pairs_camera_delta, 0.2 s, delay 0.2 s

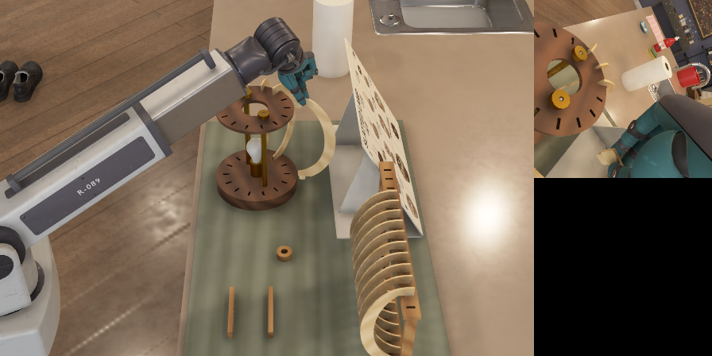R 72 -169 1742, 36 74 57, -3 -60 80, 0, tips 15 41 122, 23 58 122, 6 54 123, -8 29 64, -17 31 56. Base. Camera 2233, -1 -76 -65

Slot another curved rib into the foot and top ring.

position x=-4 y=-29 z=+47 rotation rx=+1.6 ry=-11.3 rz=-11.1 grip=-1 thumb thumb_x=-2 thumb_y=+9 thumb_z=-4 index index_x=+0 index_y=-3 index_z=-1 middle middle_x=+0 middle_y=-8 middle_z=-4 ring ring_x=+0 ring_y=+0 ring_z=-1 little little_x=+1 little_y=+0 little_z=+1 | base forward=+0 left=+0 turn_left=+0.0
